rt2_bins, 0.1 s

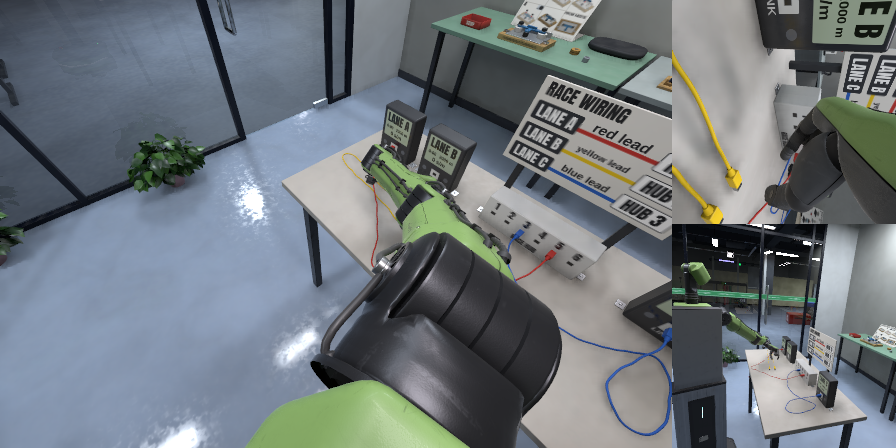R 179 -650 82, -74 34 -58, -41 -91 -1, 20, tips 15 22 125, 15 71 126, 7 43 74, -10 40 66. Base. Head -54 52. Camera 94 -62 698, 36 -50 -78, -81 -58 0

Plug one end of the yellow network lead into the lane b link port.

0 121 130 123 130 132 126 203 128 128 128 128 128 128 128 128 128 128 128 128 128 128 128 128 128
